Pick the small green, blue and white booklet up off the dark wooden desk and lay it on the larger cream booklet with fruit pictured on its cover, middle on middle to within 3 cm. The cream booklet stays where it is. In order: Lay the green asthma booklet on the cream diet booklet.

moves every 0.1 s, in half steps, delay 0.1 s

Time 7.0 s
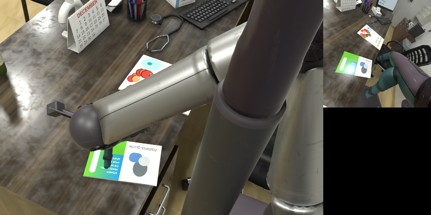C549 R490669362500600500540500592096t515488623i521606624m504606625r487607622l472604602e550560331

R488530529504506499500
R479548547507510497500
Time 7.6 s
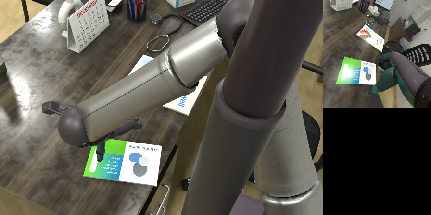C549 R484682375503600505547494588096t515488623i521606624m504606625r487607622l472604602e538569342

R456602597513518494500
R458602595513516494500
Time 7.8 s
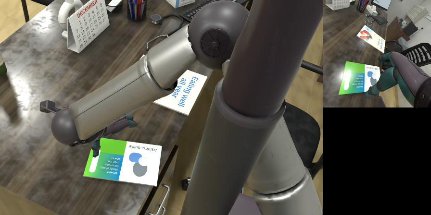C549 R480691383506600508552490585096t515488623i521606624m504606625r487607622l472604602e530577348

R461596589513516494500
R464590582511514496500
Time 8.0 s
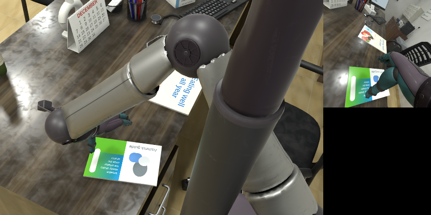C549 R477699391508599511555486582096t515488623i521606624m504606625r487607622l472604602e523587353

R468580568509512495500
R474568557508510497500e450588513
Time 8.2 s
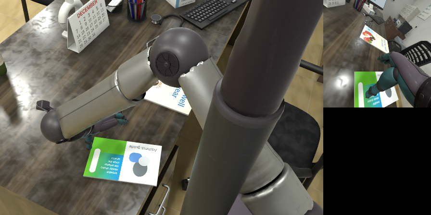C549 R474707398511599513559483579096t515488623i521606624m504606625r487607622l472604602e517596357

R480552543507508497500
R485536530504506499500
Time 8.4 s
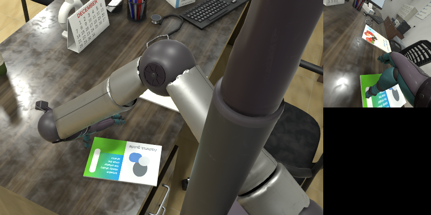C549 R472713403512598515561481577096t515488623i521606624m504606625r487607622l472604602e513604358

R491520517
R497510508
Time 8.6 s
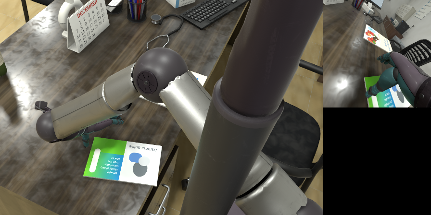C549 R470716406513598515562480576096t515488623i521606624m504606625r487607622l472604602e511609359

hold
hold
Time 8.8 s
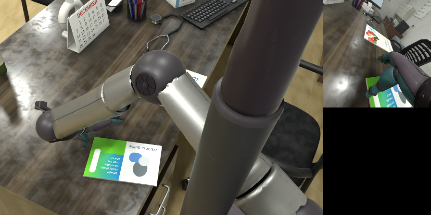C549 R470716406513598516562479576096t515488623i521606624m504606625r487607622l472604602e510610359

hold
R502498498
hold
R502500498
R502506498
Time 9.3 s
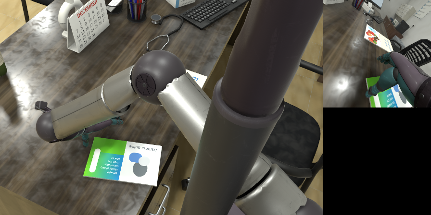C549 R470717406513598516562479576096t515488623i521606624m504606625r487607622l472604602e510610359

R502510498
R502512498
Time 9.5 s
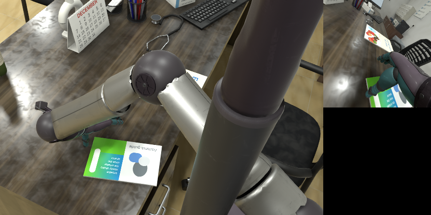C549 R470717406513598516562480576096t515488623i521606624m504606625r487607622l472604602e510611359

R500512498
R500512498
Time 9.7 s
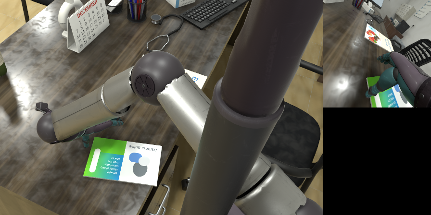C549 R470718406513598516562479576096t515488623i521606624m504606625r487607622l472604602e510611359

R500514498
R502514498
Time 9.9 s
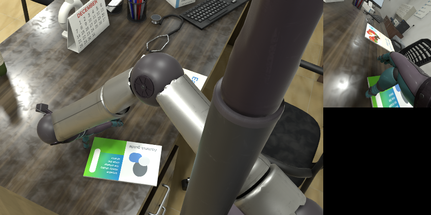C549 R470719406513598516562479576096t515488623i521606624m504606625r487607622l472604602e509612359

R502514498
R502514498
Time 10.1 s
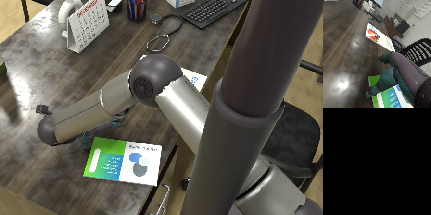C549 R470721406513598516562479576096t515488623i521606624m504606625r487607622l472604602e509613359

R502514498
R502498498
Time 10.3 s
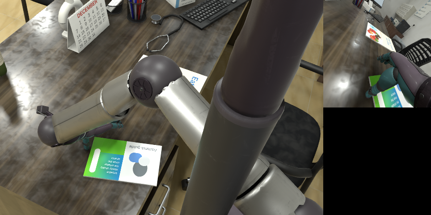C549 R470721407513598516562480576096t515488623i521606624m504606625r487607622l472604602e509614360

hold
hold
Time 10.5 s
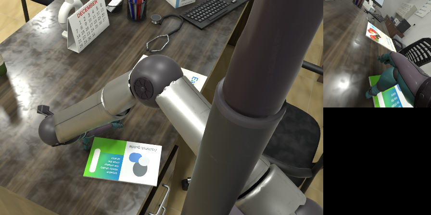C549 R470721407512598515562481576096t515487623i521606624m504606625r487607622l472604602e509614360

hold
hold
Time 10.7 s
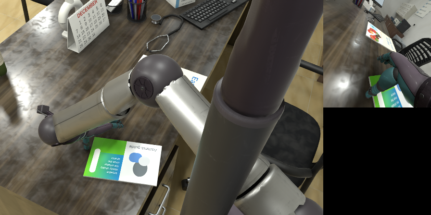C549 R470721407513598515562480576096t515487623i521606624m504606625r487607622l472604602e509614360

Rt501501500
R500500498
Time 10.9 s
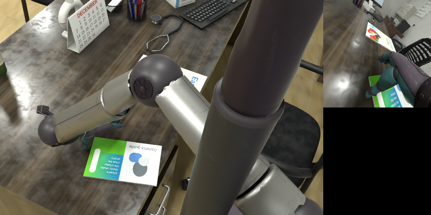C549 R470721406513598516562480576096t515488623i521606624m504606625r487607622l472604602e509614360

R500504498
R508504497
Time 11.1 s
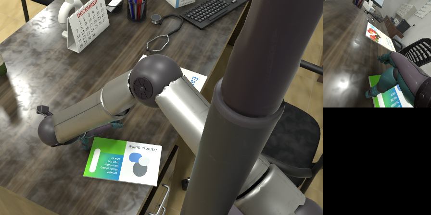C549 R470721406513598516562480576096t515488623i521606624m504606625r487607622l472604602e509614360

R523504495
R546504492
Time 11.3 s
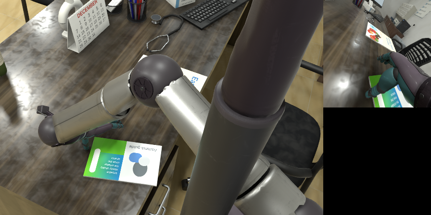C549 R471721406513598515562480576096t516487622i521606624m504606625r487607622l472604602e509614360

R570504488
R581504486t497503501
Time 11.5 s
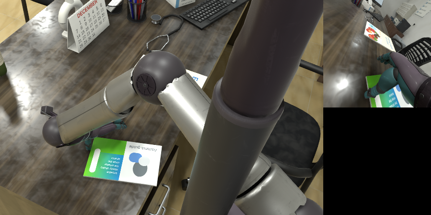C549 R474721406512598515562480576096t518485622i521606624m504606625r487607622l472604602e510612360

R572504488t496504501
R552492491t495505501
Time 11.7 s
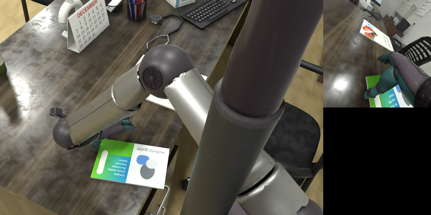C549 R481721405512598515563481576096t518485622i521606624m504606625r487607622l472604602e513609361

R527472494t495506501
R510464497
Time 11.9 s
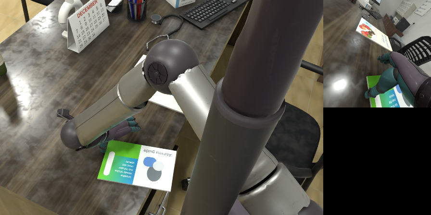C549 R485721404512598515562480576096t516488623i521606624m504606625r487607622l472604602e515606362

R502470498t499500500
Rt501498500
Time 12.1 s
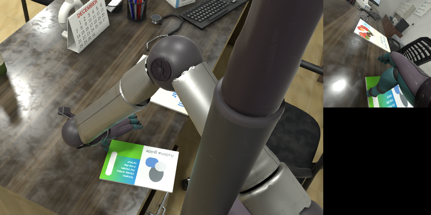C549 R485718404513598516562480576096t513491623i521606624m504606625r487607622l472604602e516604361

Rt502497500
hold
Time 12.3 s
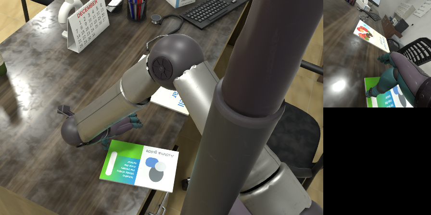C549 R485717404513598516562480576096t514489623i521606624m504606625r487607622l472604602e517603361

hold
hold
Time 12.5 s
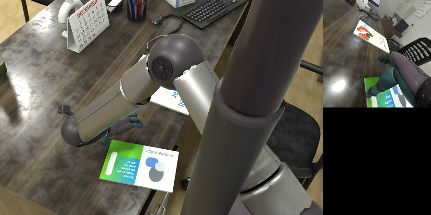C549 R485717404513598516562480576096t515487623i521606624m504606625r487607622l472604602e517602361

hold
hold
R503498496
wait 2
R500498498
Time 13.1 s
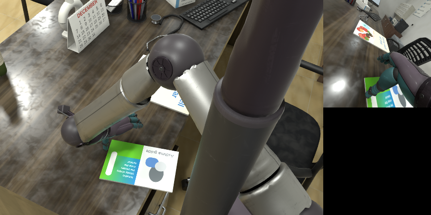C549 R485717404513598516562480576096t515488623i521606624m504606625r487607622l472604602e517602361

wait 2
R511492494497498508500t500512501i500489501m500488500r500488500l500491504
R526482488491496517500
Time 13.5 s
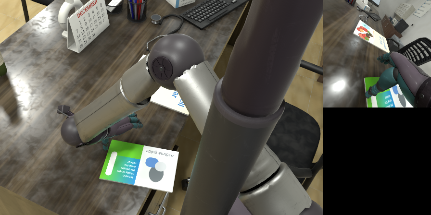C549 R485717404513598516562480576096t515488623i521605624m504606625r487606622l472604602e517602361

R549468481485496532500t500513501i500487501m500488500r500489500l500493504
R569456474479496545500t500512500i500489500m500488500r500489500l501494503e613398500
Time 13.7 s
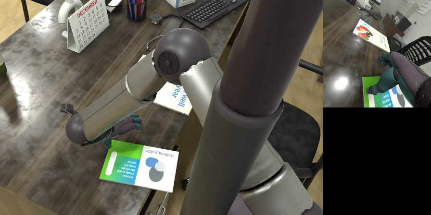C549 R487715403507599513562485577082t515498624i521595625m504596625r488596622l472596606e520600361

R586456464474500557500t500513500i500488500m500488500r500488500l501486503e637390492
R597462458471506560500t500512500i500490500m500488500r500489500l501482502
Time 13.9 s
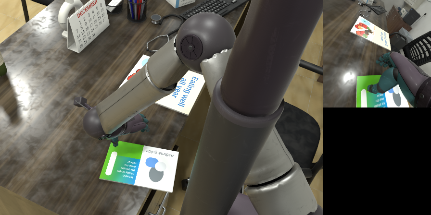C549 R493712401493600507562499578069t515505624i521588626m504589625r488590622l472594607e528591362

R608482451467516562500t500511500i500489500m500488500r500488500l500487501
R615502448465524562500i500497500m500498500r500494500l500498500
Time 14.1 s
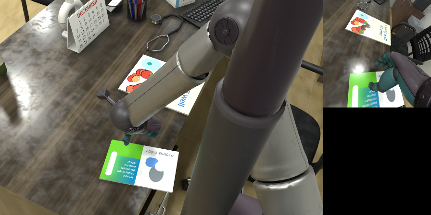C549 R500709397476597499563517576055t515512624i521582626m504582625r488583622l473580609e540582361

R619518445461534561500t500501500i500496500m500496500r500496500l500499500
R620526443461540561500m500499500r500498500l500499500
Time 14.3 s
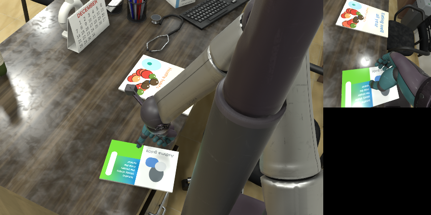C549 R509709392458591492563536569046t515517624i521578626m504579625r488578622l473579609e552577360

R607528447464544555500t500511498i500491499m500494499e596496506
R590528450466544550500t500503500i500498500m500498500e550500505
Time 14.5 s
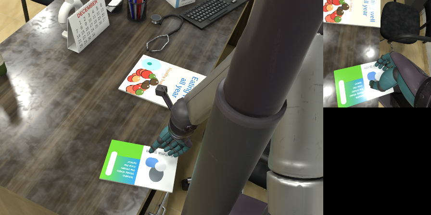C549 R519711388442581488563554556046t515515624i521577626m504577625r488577622l473578609e563575360

R579526455469544544500t500511498i500494499m500497499e515506508
R571534458469550546500t500496501i500503500m500501500e522526529
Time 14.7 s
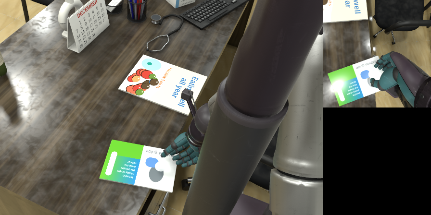C549 R525713384430570489561568542037t515522624i521573625m504575625r488576622l473578609e568575360

R566544461468556552500
R551556471470556556500
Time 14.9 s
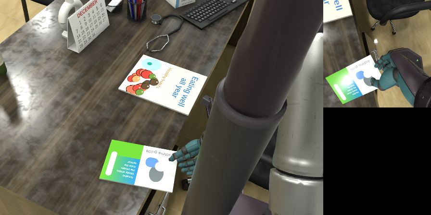C549 R531715381420559494556579527036t515522624i521573625m504575625r488576622l473578609e569576362

R533562485474550555500
R515554492479538545500
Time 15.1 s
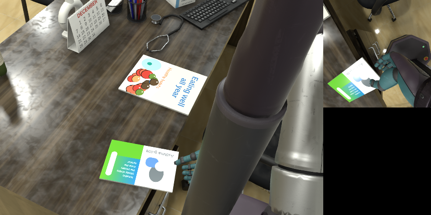C549 R535720379411545503545589511041t515519625i521575625m504575625r488576622l473578609e576582368

R505542493485528534500
R501524492491516521500
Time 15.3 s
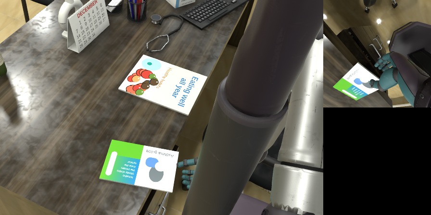C549 R535724379406533511533594501042t515519625i521575625m504575625r488576622l473578609e583592374

R501512494495508509500
hold
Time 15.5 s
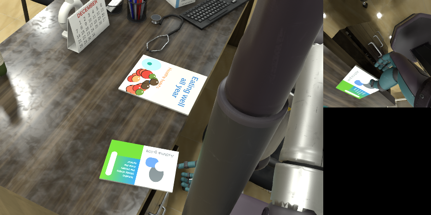C549 R535726378405528515528596497042t515519625i521575625m504575625r488576622l473578609e588597377

hold
hold
R490498499t500504500i500497500m500497500r500496500l500497500
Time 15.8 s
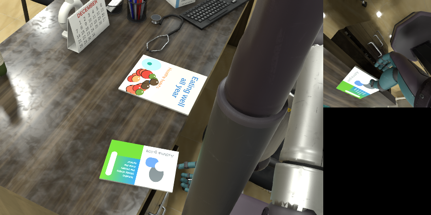C549 R535726378405528515527596496042t515519625i521575625m504575625r488576622l473578609e589598377

R476498500t500506500i500496500m500496500r500495500l500496500
R457498504i500496500m500496500r500495500l500496500
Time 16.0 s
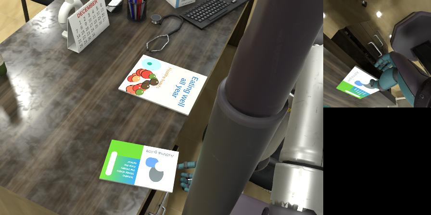C549 R535726378405528515527596496039t515520625i521574625m504574625r488574622l473576609e588598377

R445500504t500505500i500496500m500496500r500495500l500496500
R447500504t500504500i500496500m500496500r500495500l500495500
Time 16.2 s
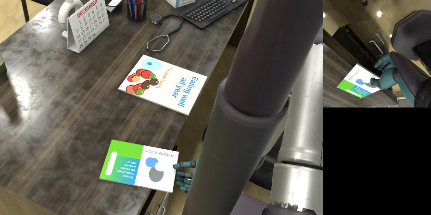C549 R531726379405528515527596496033t515524625i521571625m504572625r488571622l473574609e586599378

R455498502t500505500i500496500m500496500r500495500
R474498500t500505500i500496500m500496500r500494500l500495500
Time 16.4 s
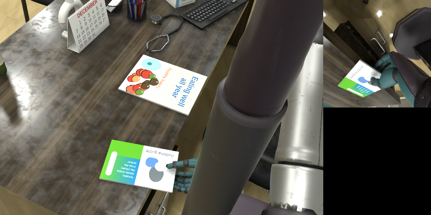C549 R526726380405528515527596496028t515526625i521569625m504569625r488568622l472571609e583599379

Rt500505499i500496500m500496500r500494500l500495500
Rt500504500i500496500m500496500r500494500l500495500
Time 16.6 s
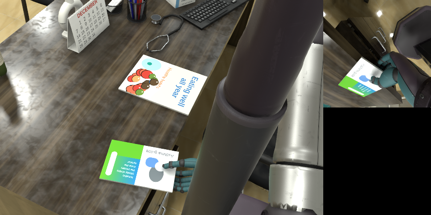C549 R524726380405528515528596496022t515529625i521567625m504567625r488565622l472568609e581599379

Rt500504500i500496500m500496500r500494500l500494500
Ri500496500m500496500r500494500l500494500
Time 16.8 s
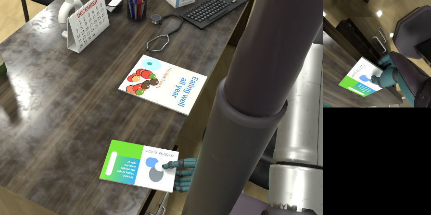C549 R524726380405528515528596496017t516532624i521564625m504564625r488561622l472565609e580599379

Rt499504500i500495500m500496500r500494500l500494500
Rt499505500i500495500m500496500r500494500l500494500
